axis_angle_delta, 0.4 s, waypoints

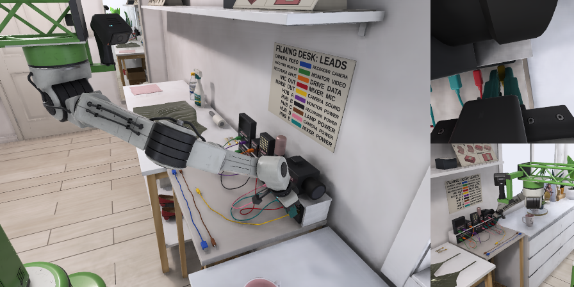R 951 -260 850, 43 0 -90, 0 -100 1, 11. Base. Camera 473 -799 1492, 30 82 -48, 94 -35 -1

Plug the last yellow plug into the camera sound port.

position: -0.2 0.0 0.0; rotation: 0.50 0.84 0.22 0.2; gripper: 2.6
base: 0.0 0.0 0.0
